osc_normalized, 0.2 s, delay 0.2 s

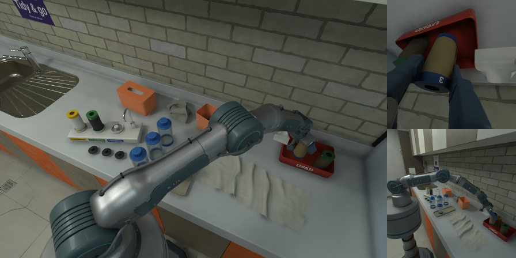R 815 -391 133, 50 -25 -83, 45 89 0, 56. Base. Camera 49 -263 901, 56 33 -76, 53 -85 1

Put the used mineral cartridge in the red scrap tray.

[0.000, -0.004, -0.099, 0.000, 0.000, 0.000, -0.03, 0.000, 0.000, 0.000]
